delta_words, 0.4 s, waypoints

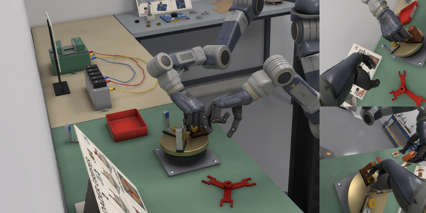R 59 713 1279, 0 100 0, 80 0 -61, 3, tips 4 33 126, 25 60 126, 7 43 70, -10 40 63, -21 40 57. L 125 631 1101, -28 93 -22, 94 23 -24, 42, tips 15 -18 125, 24 -76 125, 6 -75 125, -10 -40 66, -21 -39 59. Base. Camera 1673, -3 44 90, 100 8 0

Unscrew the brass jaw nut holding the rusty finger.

R near 1 open 1t494500499i506502500m500500499r500500500l500500499 L right 0 open 1t500500500i500500500m500499500r500500500l500499499 B500500500
